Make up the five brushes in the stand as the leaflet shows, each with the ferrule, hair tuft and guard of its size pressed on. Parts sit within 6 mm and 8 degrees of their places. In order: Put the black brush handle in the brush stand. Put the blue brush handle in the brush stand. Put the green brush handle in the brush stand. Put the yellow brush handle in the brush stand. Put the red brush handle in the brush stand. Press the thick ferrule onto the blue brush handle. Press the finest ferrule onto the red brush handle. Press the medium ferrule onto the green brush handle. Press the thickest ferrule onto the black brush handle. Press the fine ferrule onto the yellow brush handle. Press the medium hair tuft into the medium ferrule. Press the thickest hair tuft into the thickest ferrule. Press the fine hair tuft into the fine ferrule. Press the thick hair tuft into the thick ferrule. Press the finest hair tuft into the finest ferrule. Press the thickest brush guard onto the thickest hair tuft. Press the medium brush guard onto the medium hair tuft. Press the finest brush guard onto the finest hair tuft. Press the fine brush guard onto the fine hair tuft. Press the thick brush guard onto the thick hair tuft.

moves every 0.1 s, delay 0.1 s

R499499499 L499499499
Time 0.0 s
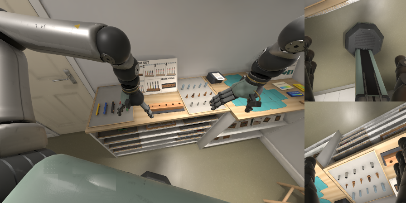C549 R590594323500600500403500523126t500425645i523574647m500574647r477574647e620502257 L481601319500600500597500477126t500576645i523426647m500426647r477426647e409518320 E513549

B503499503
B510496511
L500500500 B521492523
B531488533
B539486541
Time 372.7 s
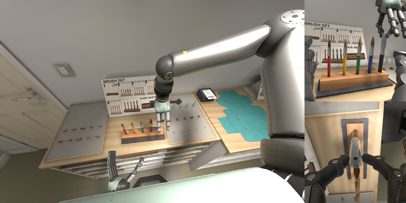C548 R512622331500600499515499401018t500482645i523578645m500518646r477583644e579521322 L469636282519469593598500480126t500576645i523426647m500426647r477426647e464601158 E492548

R500501499
R500501498
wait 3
R500499499t500504499m500495499r500503498
Rt500501500m500499500r500501500
R500498499t500499500m500501500
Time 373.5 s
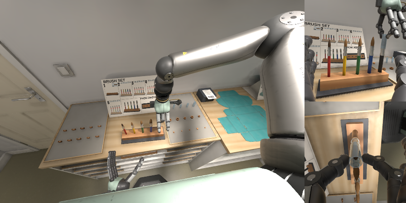C548 R512623331500600499515499401018t500482645i523578645m500518646r477583644e579522323 L469636282519469593598500480126t500576645i523426647m500426647r477426647e464601158 E492548

hold
Rt500499500m500501500
Rt500498500i500502499
Rt500494500i500507496m500505500r500505497
Rt500492500i500514492m500507500r500511493
Ri500516491m500505500r500509494
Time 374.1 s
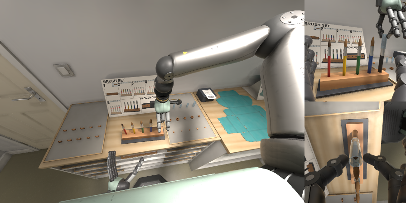C548 R512622331500600499515499401024t500479645i523580644m500521647r477585643e579521322 L469636282519469593598500480126t500576645i523426647m500426647r477426647e464601158 E492548

Ri500515490r500511492
Ri500511492r500506495
Ri500507494
Ri500504496r500504497
Ri500502498
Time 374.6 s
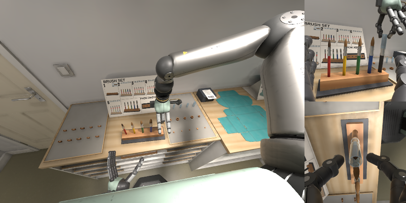C548 R512622331500600499515499401035t500473645i523600631m500526647r477594636e579521322 L469636282519469593598500480126t500576645i523426647m500426647r477426647e464601158 E492548

Rr500506495
Ri500501499
Rr500504496
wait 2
R500498499
R500496499
R499492499
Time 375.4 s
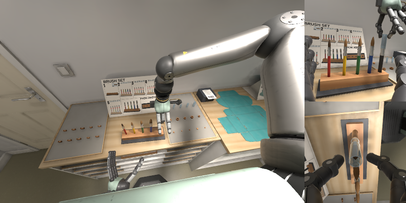C548 R512622331500600499515499401036t500473645i523602629m500526647r477597634e579521322 L469636282519469593598500480126t500576645i523426647m500426647r477426647e464601158 E492548

R499490499r500504497
R501489499
R504489503
R513490518r500504496
R523492533
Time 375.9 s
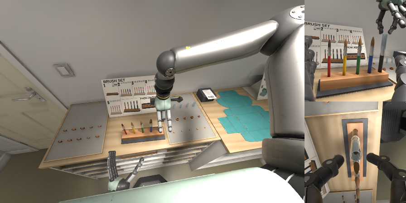C548 R513617332500600499515499401036t500473645i523602629m500526647r477599632e580519321 L469636282519469593598500480126t500576645i523426647m500426647r477426647e464601158 E492548

R528496541r500504497
R528500543501500500500r500503498e511501497
R526507541r500503497
R523512538
R523520537r500502498
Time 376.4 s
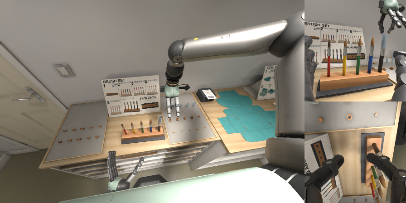C548 R526617353500600499515499401036t500473645i523602629m500526647r477602630e586520319 L469636282519469593598500480126t500576645i523426647m500426647r477426647e463602158 E492548

R523526536
R523531534
R521532532
R519532529e495527509
R516533526
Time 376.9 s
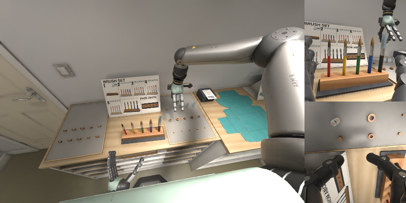C548 R539632373500600499515499401036t500473645i523602629m500526647r477601631e585530323 L469636282519469593598500480126t500576645i523426647m500426647r477426647e463601158 E492548

R514539522
R510542519e491536508
R506538512
R504532506
R500523502
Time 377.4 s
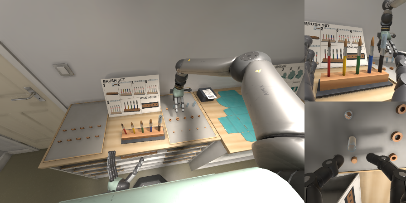C548 R546652384500600499515499401036t500472645i523602629m500526647r477601630e580546328 L469635281519469593598500480126t500576645i523426647m500426647r477426647e464601157 E492548

R499517499
R499510499
R499506499
R499503499
hold
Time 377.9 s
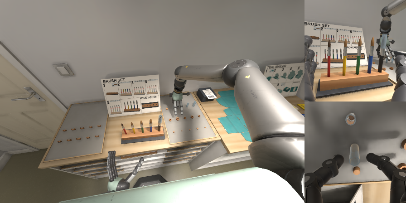C548 R546661386500600499515499401036t500472645i523602629m500526647r477601630e578552329 L469635281519469593598500480126t500576645i523426647m500426647r477426647e464601158 E492548

hold
hold
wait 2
R499498500501500501500
hold
hold
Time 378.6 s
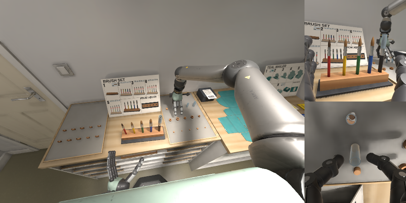C548 R546661386500600500515500401036t500472645i523602629m500526647r477601630e578553329 L469635281519469593598500480126t500576645i523426647m500426647r477426647e464601158 E492548

hold
Rt500504500m500496500r500501499
Rt500506500m500494500
hold
Rt500506500m500494500r500502498
Rt500506500m500494500
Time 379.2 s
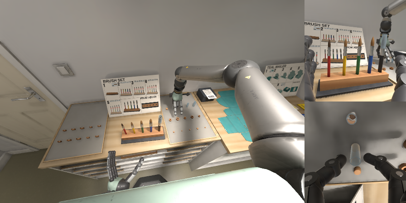C548 R546661386499600500515500401026t500477645i523602629m500521647r477600631e578552329 L469635281519469593598500480126t500576645i523426647m500426647r477426647e464601158 E492548

Rt500506500m500494500
Rt500506500m500494500
Rt500506500m500494500
Rt500503499i500499501m500495498r500502498
Rt500505497i500496503m500490495r500499500
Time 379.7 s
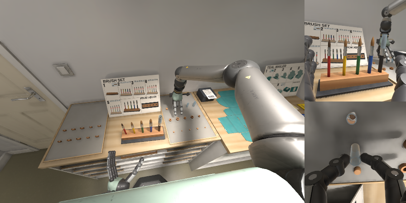C548 R546661386499600500515500401015t500483646i523602629m500516648r477600632e578552329 L469635281519469593598500480126t500576645i523426647m500426647r477426647e464601158 E492548

Rt500507497i500494505m500487494r500496503
Rt500507497i500494505m500488495r500494505
Rt500509497i500494505m500488496r500495504
Ri500493505r500497502
Ri500493504r500497502
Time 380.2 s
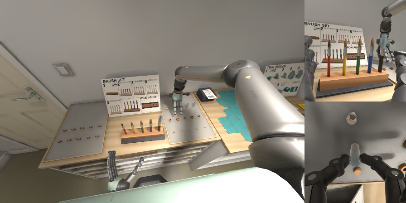C548 R546661386499600500515500401013t500484645i523595635m500514647r477592638e578552329 L469635281519469593598500480126t500576645i523426647m500426647r477426647e464601158 E492548

Ri500493504m500487495
Rt500508497i500493504r500498501
hold
Rt500507498i500494503m500488496r500497502
Rt500504498i500495503m500492497
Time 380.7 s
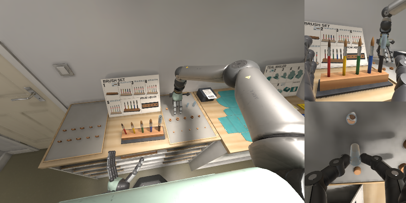C548 R546661386499600500515500401013t500484645i523585641m500515647r477588640e578552329 L469635281519469593598500480126t500576645i523426647m500426647r477426647e464601158 E492548

Rt500503499i500500501m500493498r500500499
Ri500504498r500504497
Rt500504499i500506497r500504497
Ri500505497r500502499
hold
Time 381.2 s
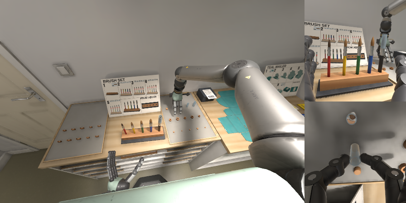C548 R546661386499600500515500401014t500483645i523587641m500515647r477590639e578552329 L469635281519469593598500480126t500576645i523426647m500426647r477426647e464601158 E492548

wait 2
R500497499i500501499r500501499
R500494499
R499489499
R499484498
R497476497
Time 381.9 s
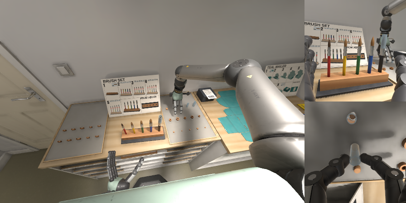C548 R546659386499600500515500401014t500483645i523589639m500515647r477590639e579551328 L469635281519469593598500480126t500576645i523426647m500426647r477426647e464601158 E492548

R493467494
R489458490
R485451486
R483450484t500505498m500493497r500499500
R483454483t500506498i500499501m500492497r500498501
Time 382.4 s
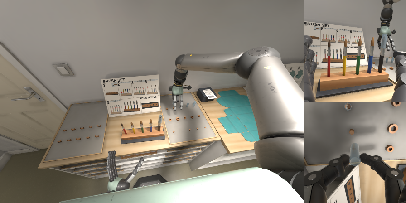C548 R541640382499600501515501401014t500483645i523590639m500515647r477590638e583540326 L469635281519469593598500480126t500576645i523426647m500426647r477426647e464601158 E492548

R482458481i500497502m500490496r500497502
R481459478t500507498i500495503m500489496r500495503e497470493
R479461474t500508497i500493504m500488495r500494504e495466492
R476463471t500509497i500493504m500487495r500493504e492467491
R475469469499500499500i500494503r500494503e491471491
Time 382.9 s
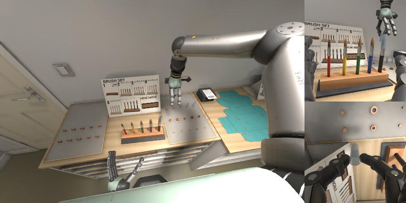C548 R531618371499600501515501401013t500483645i523585641m500514647r477585641e584525322 L469636281519469593598500480126t500576645i523426647m500426647r477426647e464601158 E492548

R475476468t500508497i500495502
R474484467t500507498m500489496r500497501e490479493
R475493466t500506498i500499500m500490497r500499500
R473497462t500505498i500502499m500491497r500501500
R471499458t500504499i500505498m500494498r500505498e489495500
